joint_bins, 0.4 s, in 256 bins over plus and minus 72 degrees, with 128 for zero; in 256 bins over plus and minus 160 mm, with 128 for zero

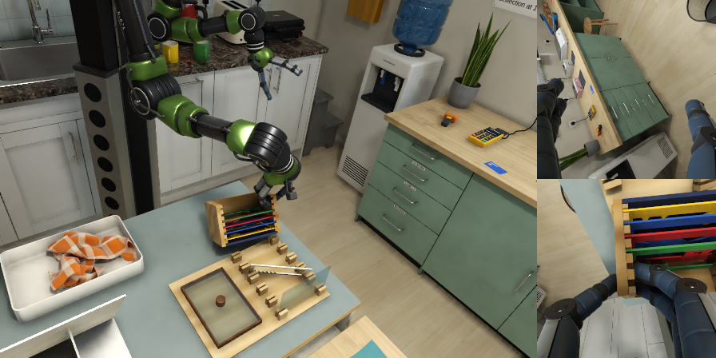R joints 18 12 87 41 -89 127, 529 -271 129, -18 18 -97, -73 -68 1, 10, tips 0 -14 145, 12 13 146, -12 13 146. L joints -2 -28 139 0 -99 0, 404 211 238, 79 -2 -61, -61 2 -79, 126, tips 0 75 145, 12 -74 147, -12 -74 147. Torso joints 828. Base. Camera 687 -1028 779, -18 78 -60, 94 31 12

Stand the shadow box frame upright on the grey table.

118 112 149 115 142 127 0 128 128 128 128 128 128 128 128 128 128 128 128 128 128 128 255 128 128 128 128 128 128 128 128 128 128 128 128 128
